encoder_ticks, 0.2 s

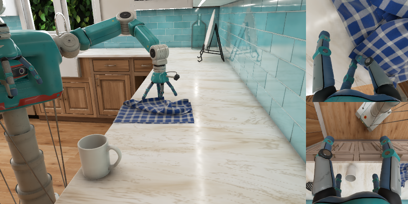R joints 106 28 -69 84 107 -97 -10, 418 1 233, 0 0 -100, 0 100 0, 126, tips 0 -73 123, 72 0 123, 0 72 123, -72 0 123. L joints 32 109 -56 102 -75 63 -16, 317 596 32, -1 0 -100, 94 -33 -1, 0, tips 0 5 124, 81 0 120, 0 -7 128, -83 0 118. Torso joints 477. Camera 1141 -23 401, -77 53 -36, 58 81 -3
3256,2362,1258,2999,3265,941,1934,126,0,-73,123,72,0,123,0,72,123,-72,0,123,2411,3284,1408,3203,1192,2769,1867,0,0,5,124,81,0,120,0,-7,128,-83,0,118,477

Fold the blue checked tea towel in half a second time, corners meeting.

3257,2360,1257,2995,3265,941,1933,126,0,-73,123,72,0,123,0,72,123,-72,0,123,2415,3307,1414,3219,1209,2775,1848,0,0,-21,105,80,0,120,0,37,94,-78,0,121,477
